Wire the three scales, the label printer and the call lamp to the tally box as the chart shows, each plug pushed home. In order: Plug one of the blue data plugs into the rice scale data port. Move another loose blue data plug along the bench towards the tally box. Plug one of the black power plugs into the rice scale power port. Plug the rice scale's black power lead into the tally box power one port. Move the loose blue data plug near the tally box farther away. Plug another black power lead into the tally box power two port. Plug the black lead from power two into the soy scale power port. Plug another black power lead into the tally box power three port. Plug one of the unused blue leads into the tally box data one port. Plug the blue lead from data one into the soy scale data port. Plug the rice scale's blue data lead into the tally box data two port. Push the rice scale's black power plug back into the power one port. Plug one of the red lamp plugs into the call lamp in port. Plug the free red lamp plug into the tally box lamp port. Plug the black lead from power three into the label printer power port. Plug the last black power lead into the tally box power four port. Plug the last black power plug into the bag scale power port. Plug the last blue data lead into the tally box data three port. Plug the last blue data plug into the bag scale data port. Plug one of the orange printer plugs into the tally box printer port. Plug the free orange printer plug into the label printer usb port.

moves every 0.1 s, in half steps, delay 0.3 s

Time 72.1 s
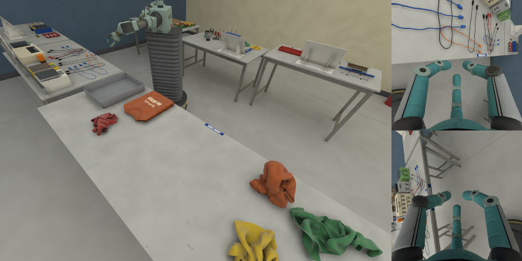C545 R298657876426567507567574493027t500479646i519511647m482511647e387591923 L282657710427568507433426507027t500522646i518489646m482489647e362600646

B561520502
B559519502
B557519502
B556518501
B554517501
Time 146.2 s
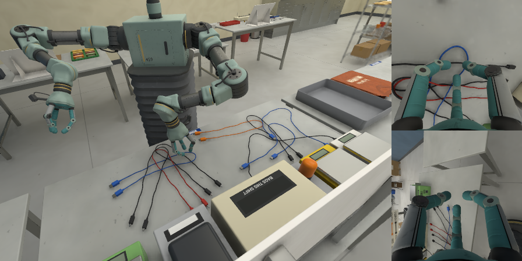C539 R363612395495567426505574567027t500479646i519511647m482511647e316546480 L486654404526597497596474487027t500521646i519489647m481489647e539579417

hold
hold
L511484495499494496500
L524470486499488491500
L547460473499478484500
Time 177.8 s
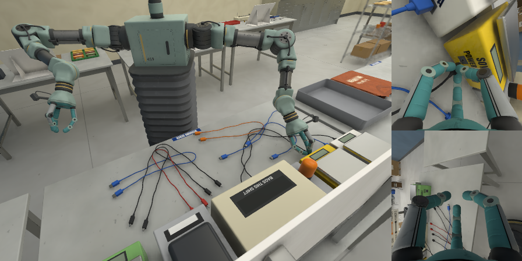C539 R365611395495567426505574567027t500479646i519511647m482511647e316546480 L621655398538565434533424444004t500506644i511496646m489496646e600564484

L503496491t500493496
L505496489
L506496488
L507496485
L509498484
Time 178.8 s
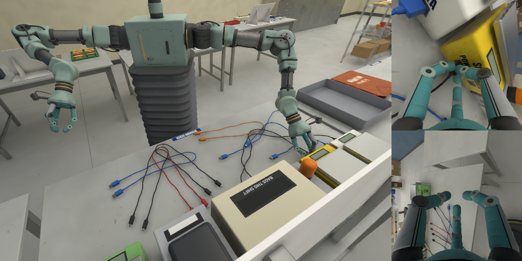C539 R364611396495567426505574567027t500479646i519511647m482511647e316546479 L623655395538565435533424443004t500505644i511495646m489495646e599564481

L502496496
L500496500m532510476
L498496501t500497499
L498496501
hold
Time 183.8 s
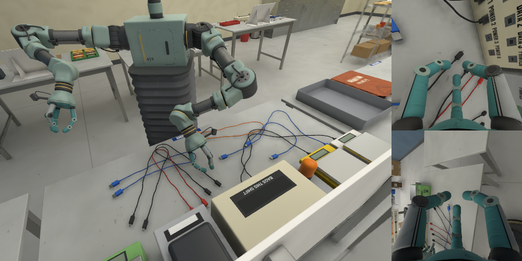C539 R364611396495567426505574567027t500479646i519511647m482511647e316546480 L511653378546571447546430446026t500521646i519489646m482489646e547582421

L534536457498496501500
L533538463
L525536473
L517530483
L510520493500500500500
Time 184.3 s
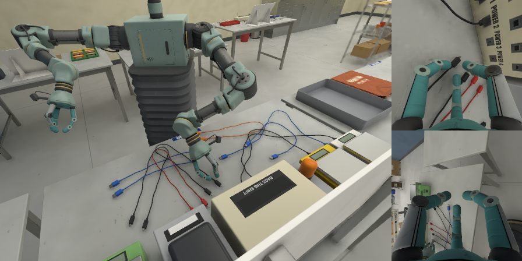C539 R364611395495567426505574567027t500479646i519511647m482511647e316546480 L516659371548571448548430447026t500521646i519489646m482489646e548584422

Le489502495
Li500498501
Lm499497501
Li500496501
Lt500497500i497498501m502499501
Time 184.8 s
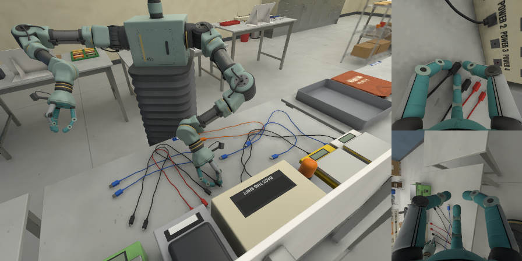C539 R364611396495567426505574567027t500479646i519511647m482511647e316546480 L519663367548571448548429448024t500521646i518492646m482492646e547587423

Lt500496500i496499501m503500501
Lt500496500i496500501
Lt500496501i496500501m504500501
Lt500496501i496500501m504500501
Lt500495500i495500500m504500500
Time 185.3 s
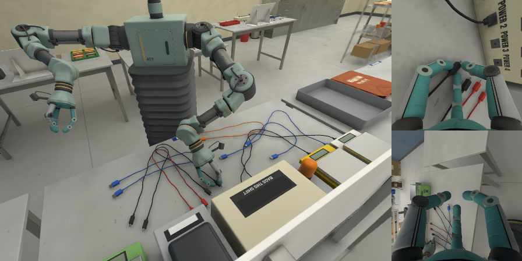C539 R364611396495567426505574567027t500479646i519511647m482511647e316546480 L519663367548571448548429448019t500518646i516493646m485493646e547586422

Lt500494499i500498500m500498500
Lt500494500
Lt500495500
Lt500498499i495500499m504500499
Lt500496497i491503497m508503497
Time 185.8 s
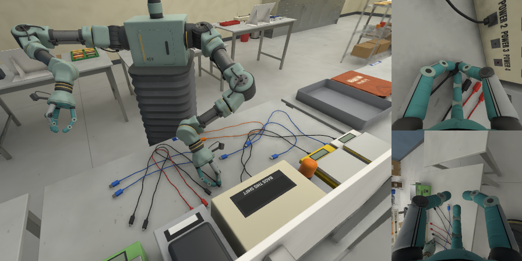C539 R364611396495567426505574567027t500479646i519511647m482511647e316546480 L519663367548571448548429448010t500511646i513495647m487495646e547586422

Li491503496
L502498503t500494497i491504496m509504496
L501488504t500494497i490504496m510504496
L502476506t500493497i489504495m511504495
L498458508t500493497i487505494m512505494
L497446509t500494497i486505492m514505492
L495444511i485506492m515506492
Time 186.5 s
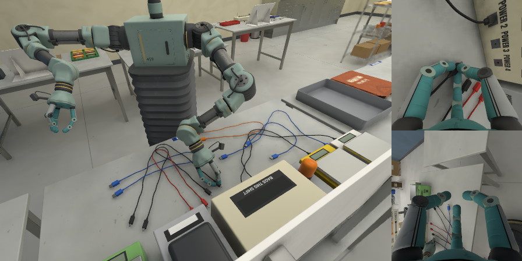C539 R364611395495567426505574567027t500479646i519511647m482511647e316546480 L519663367548571448548429448007t500509646i512495646m488495646e547586422

L495450511t500494497i484506491m516506491
L497464509t500494496i483507490m517507490
Lt500493496i481507489m518507490
Lt500492495i480508488m519508488
L501496502i479508487m521508488
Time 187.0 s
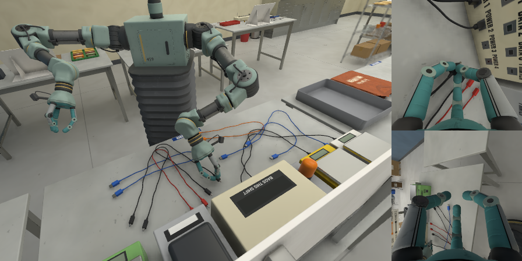C539 R364611396495567426505574567027t500479646i519511647m482511647e316546480 L518655369548571448548430448005t500506645i512496646m488495646e549582422

Lt500491495i478508486m522508487
Lm523509486
L507494495499502498500t500490494i476509484m524509485
L516488481496508498500
L532486466494516495500t500491495
L549492447491524494500
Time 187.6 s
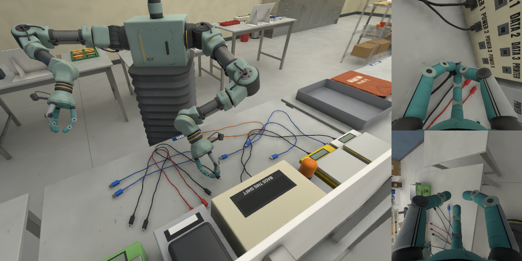C539 R364611395495567426505574567027t500479646i519511647m482511647e316546480 L518653369548571448548430448004t500505644i511496646m488495646e550580422

L558502436490528492500m524508485
L560514429489530491500i476508484
L553518436490526492500
L541516447492520496500
L528508463
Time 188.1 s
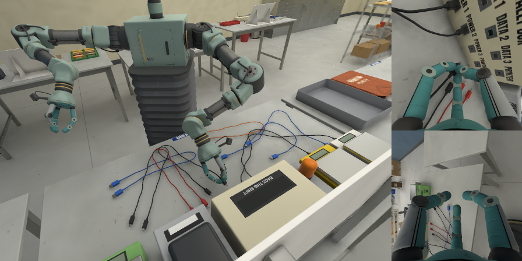C539 R364611396495567426505574567027t500479646i519511647m482511647e316546480 L525652360543567439539426446004t500505644i511496646m488495646e554579424

L515502480
hold
Lt500492496i476507485m525507485
hold
hold
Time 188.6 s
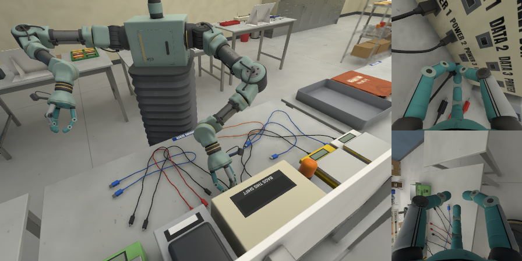C539 R364611395495567426505574567027t500479646i519511647m482511647e316546480 L531654351538563433531422445003t500505644i511496646m488495646e557580426

L503500498496500498500t500489493i470510479m530510479
L504502492495500496500t500488493i469510478m531511478
L505502489
L506498488t500489493i469510477m531511477
L508496490499498498500i469510478m531510478
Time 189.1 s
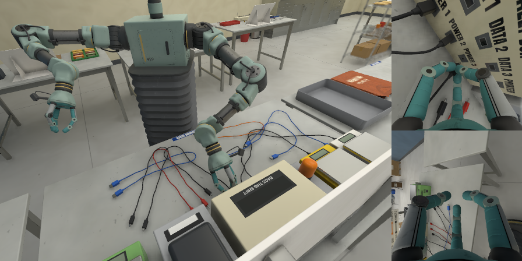C539 R364611396495567426505574567027t500479646i519511647m482511647e316546480 L531654350538562432531422446003t500504644i511496646m489495646e557580426

L509496492
L506496491t500490494i470510478
L506496491
L506496491t500491494i469510478
L509498492t500491495
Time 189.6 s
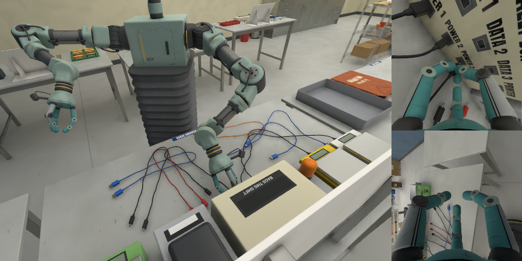C539 R364611395495567426505574567027t500479646i519511647m482511647e316546480 L532655348540561431530421447003t500504644i511496646m489495646e556581425

L509498489
L509498489t500492495
L511498488i469510478
L511496485t500493496m531510478
L513498484i469510478
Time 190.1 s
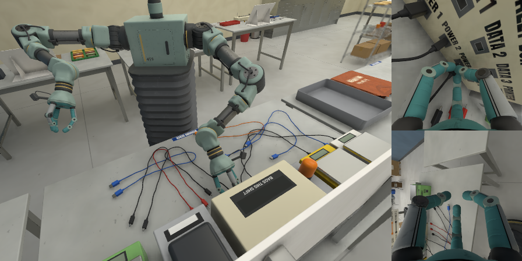C539 R364611396495567426505574567027t500479646i519511647m482511647e316546480 L533655346540561431530421447002t500503643i511495646m489495646e556581425

L515498483
L514498485
L511496488t500494497
L508496494t500495497i468510477
L504496499m531511477e495496496
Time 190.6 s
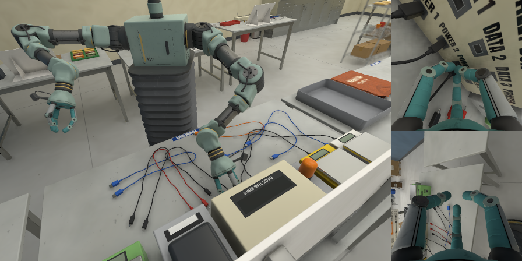C539 R364611396495567426505574567027t500479646i519511647m482511647e316546480 L534655345540561432530421446002t500503643i511495646m489494646e555580425

L504498502t500496498
L502496503
L502496503
hold
Lm532510477
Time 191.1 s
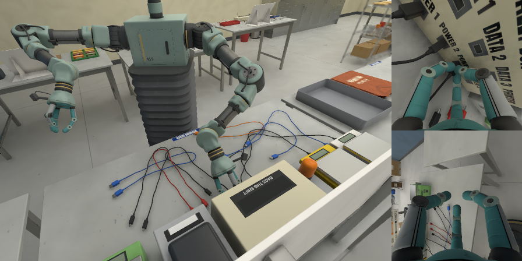C539 R364611395495567426505574567027t500479646i519511647m482511647e316546479 L534655345540561432530421447003t500503643i511494646m489494646e555580425

Lt500496498
Li468510476
Lm532510476
Lt500498499i483506490m517506490
L502496503t500499500i499500500m501500500
L501496504t500501500i501499500m499499500
L498496508t500503500i502499500m498499500
L494492516500502500500t500505499i503498499m498499499
L488486528500506500500t500512501i506496500m494496500
L480474538500512500500t500513502i506495500m493495500
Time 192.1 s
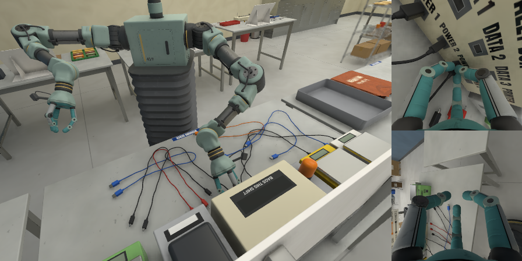C539 R364611396495567426505574567027t500479646i519511647m482511647e316546480 L534654345540561431530420447006t500504644i513494647m487493647e555580425

L474464550501520502500t500511502i503497500m495496500
L469462558501526502500i501499500m500499500
L465466565504532502500t500503501
L466476567503532501500
L473486563503528501500
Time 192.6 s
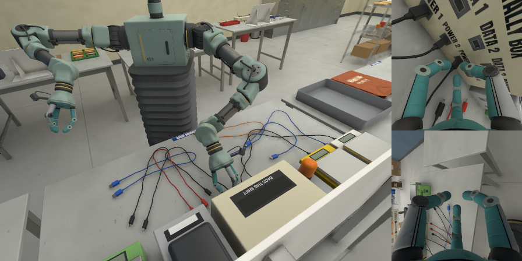C539 R364611395495567426505574567027t500479646i519511647m482511647e316546480 L531652350536561429527421446025t500518645i518489646m480489646e559578427

L480494548503520501500
L489498530
hold
hold
hold
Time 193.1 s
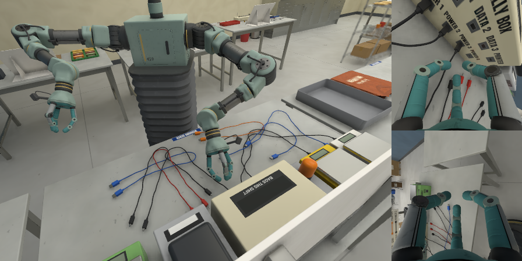C539 R364611396495567426505574567027t500479646i519511647m482511647e316546480 L525647362522562425516422440026t500521646i518489646m482489646e567575432

hold
B498502499
B493508495
B485517489
B477526483
B470534478
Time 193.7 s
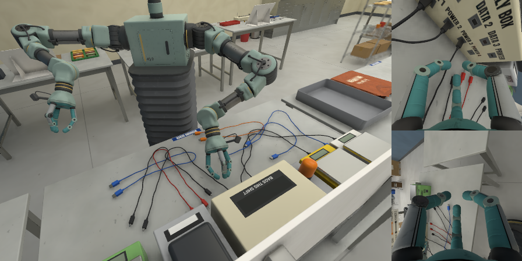C539 R364612396495567426505574567027t500479646i519511647m482511647e316546480 L524648363520563425515422439026t500521646i518489646m482489646e568575433

B464541474
B460547470
B457550468
B456552467
B456552467
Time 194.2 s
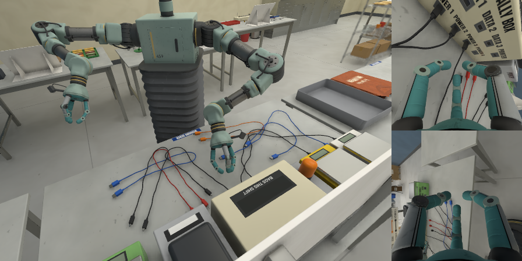C539 R372611413490567427509574567027t500479646i519511647m482511647e329546500 L529647371515563424511422438026t500521646i518489646m482489646e579575437

B458550468
B461546470
B465540474
B471533478
B477526484
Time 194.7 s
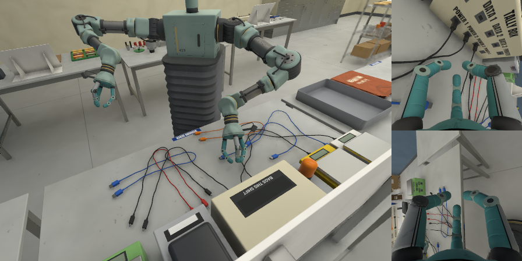C539 R390611444482567428517574565027t500479646i519511647m482511647e357546535 L540647383506563422504422437026t500521646i518489646m482489646e596575443

B485517489
B493508495
hold
hold
hold
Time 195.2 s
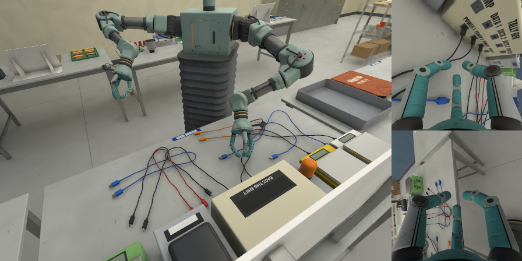C539 R403611461476567430522574564027t500479646i519511647m482511647e376546554 L549648390500563422499422437026t500521646i518489646m482489646e608575445

hold
hold
hold
hold
hold
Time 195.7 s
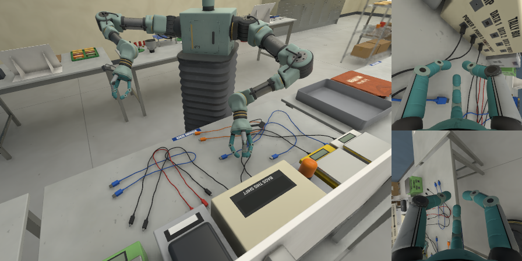C539 R401612461476567430522574564027t500479646i519511647m482511647e376546555 L547648389500563422499422437026t500521646i518489646m482489646e608575445

hold
hold
hold
hold
L501494516503514501500
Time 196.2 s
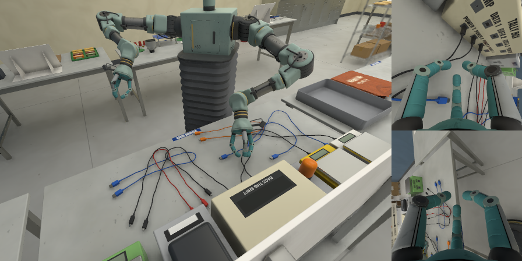C539 R402611461476567430522574564027t500479646i519511647m482511647e376546555 L548648390500563422499422437026t500521646i518489646m482489646e608575445

L500492529503528501500
L501490543504542499500
L501490550504548499500
L501492555504550499500
L499492554504550499500
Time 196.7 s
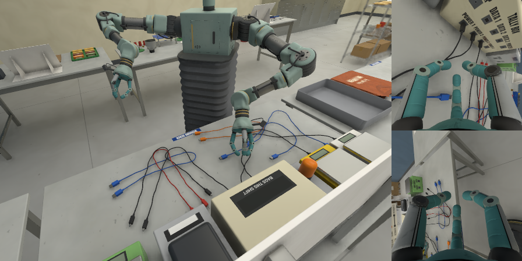C539 R402611461476567430522574564027t500479646i519511647m482511647e376546555 L548647392494564423494423436026t500521646i518489646m482489646e611574446

L499494554506548498500
L498496553506548498500
L496500551506548498500
L495506549506550498500
L492514545506550498500e526492521
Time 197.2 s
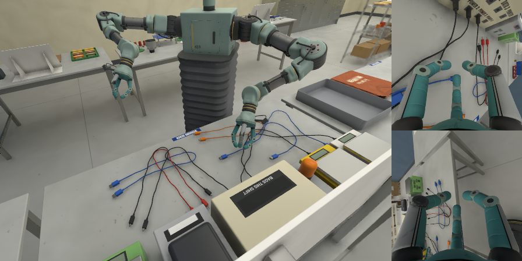C539 R402611461476567430522574564027t500479646i519511647m482511647e376546555 L547646402471567431472425439026t500521646i518489646m482489646e622569452

L487522538506550498500e511496509
L485528525503546498500
L485530513503542498500
L489522505
L496512501502516499500
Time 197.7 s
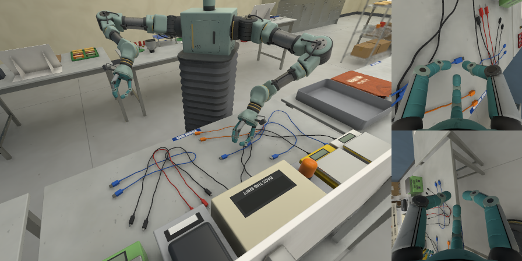C539 R402611461476567430522574564027t500479646i519511647m482511647e376546555 L545649411451570448452428449026t500521646i518489646m482489646e629566457

hold
hold
hold
hold
L487504492
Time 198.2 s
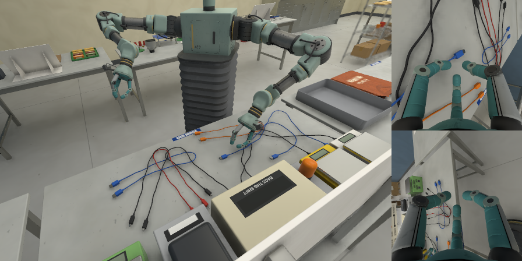C539 R402611461476567430522574564027t500479646i519511647m482511647e376546555 L543653412444571457444429457026t500521646i518489646m482489646e628566456

L474512484
L461524471
L454534466
L453538464
L458540471
L469538480
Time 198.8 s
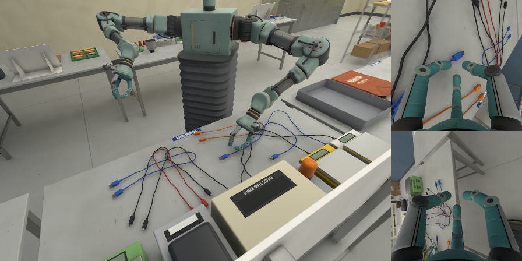C539 R402611461476567430522574564027t500479646i519511647m482511647e376546555 L540655410444571457444429457026t500521646i518489646m482489646e624567453

L481532486
L491520494
hold
Li501498501m499498501
hold
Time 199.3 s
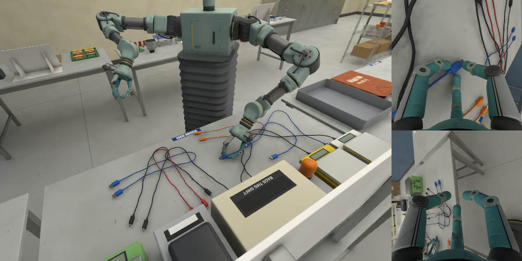C539 R402611461476567430522574564027t500479646i519511647m482511647e376546555 L532663404444571457444430457026t500521646i518490646m482490646e615574449

Li501496502m498496502
Lt500495500i497499501m502499501
L501504502i497500501m503500501
Li496500501
Lt500495500i499499501m501499501
Li501497501m499497501
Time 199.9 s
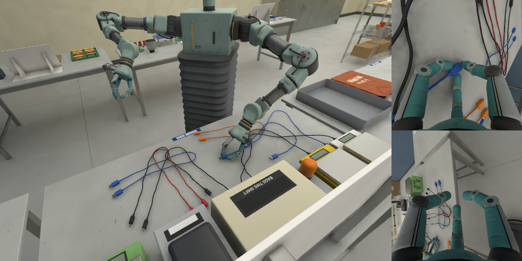C539 R402611461476567430522574564027t500479646i519511647m482511647e376546555 L532663404444571457444429457023t500520646i517492646m483492646e614575448

Lt500495500
Lt500495500
Lt500495500
Lt500497500
Lt500495497i492502497m508502497
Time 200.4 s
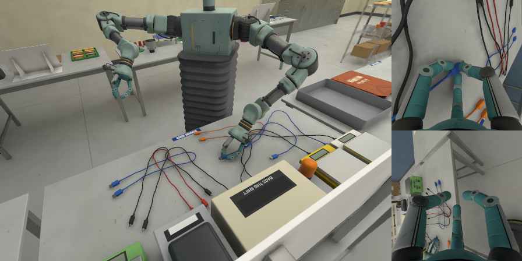C539 R402611461476567430522574564027t500479646i519511647m482511647e376546555 L532663404444571457444429457014t500512646i515494646m485494646e614575448

Lt500489493i484507492m516507492
Lt500485490i478511487m522510487
L502496503i479510487
L504486502t500487492
L505470504i479508488
L508454504t500490494i479508487
L508444504t500491495m521509487
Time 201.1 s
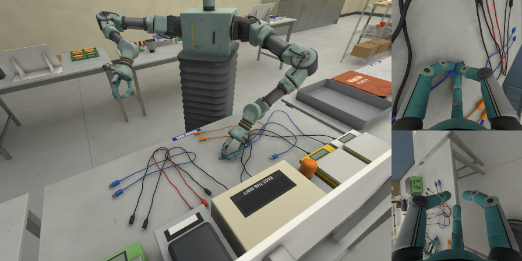C539 R402611461476567430522574564027t500479646i519511647m482511647e376546555 L531663404444570457444429457008t500506644i514495645m486495645e614575448

L511444505
L508454504
hold
L504486502t500492496i478508487m522508487
hold
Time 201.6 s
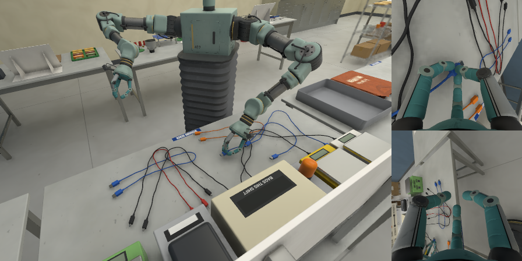C539 R402611461476567430522574564027t500479646i519511647m482511647e376546555 L532656404444571457444429457007t500505643i514495645m486495645e616568448

hold
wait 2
Lt500493496i477507486m523508486
L499498503
hold
hold
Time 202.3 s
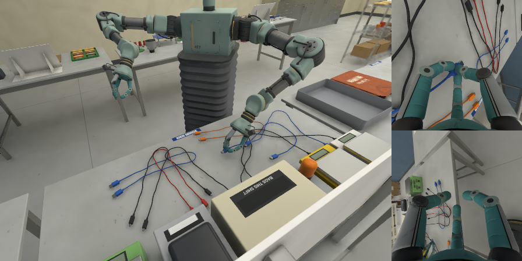C539 R402611461476567430522574564027t500479646i519511647m482511647e376546555 L533653404444571457444429457007t500504644i514495645m486494645e617565448

L502484492498484501500
L505470482498466501500
L507456468497446502500t500494497m524507486
L509452457496434501500
L511452449494428502500
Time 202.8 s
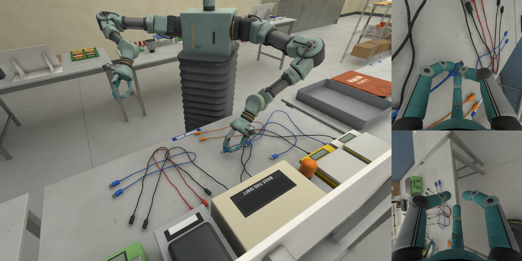C539 R402611461476567430522574564027t500479646i519511647m482511647e376546555 L533652403446571455446429455006t500504644i513494645m486494645e617565448

L512456443494424502500i476506486
L512460440494424502500
L513466438493424500500m524506486
L516468435494424499500t500495497
L518470434493424497500
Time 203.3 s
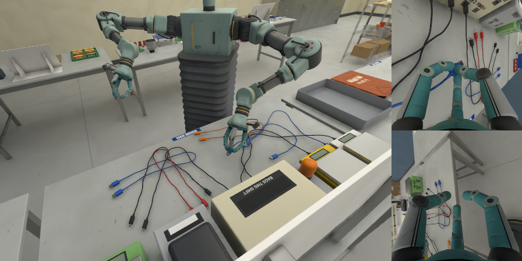C539 R402611461476567430522574564027t500479646i519511647m482511647e376546555 L536643393471568433471427438006t500504644i513494645m486494645e613566446

L519472433493424497500
L521478432493424497500t500496498
L524486430493424497500
L529494429495424496500
L531504432495432496500
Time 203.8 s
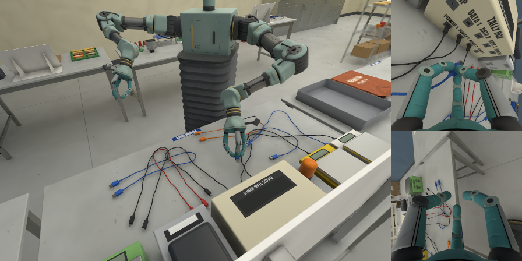C539 R402611461476567430522574564027t500479646i519511647m482511647e376546555 L540638380508566425505425434006t500504644i513494645m486494645e599568440

L532510437496444498500m524505485e401522491
L530510445497464499500t500497498
L527506455
L520502472i476505486
L513500486500498500500t500497499
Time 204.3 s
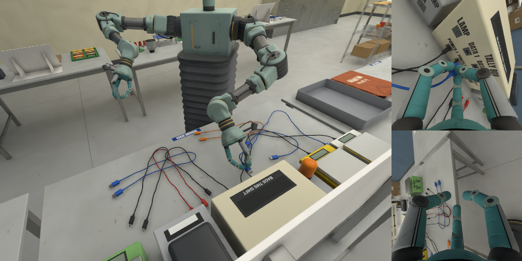C539 R402611461476567430522574564027t500479646i519511647m482511647e376546555 L546638366543563435532422446006t500504644i513494645m486494645e579571436

hold
Lt500498499i476506485
Lm525505485
hold
L506498501497502502500t500494497i470509479m531509479
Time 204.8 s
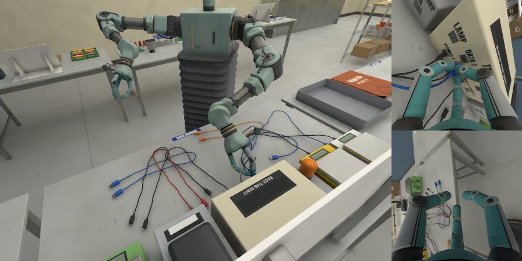C539 R402611461476567430522574564027t500479646i519511647m482511647e376546555 L549639361546563438535422447006t500504644i513494645m486494645e574573436

L509500499493504507500t500493497i469509478m532509478
L512502496491506508500m532509477
L512500496t500494497i470509479m530508479
L510500493i470508480
L507498493t500495497i470508479
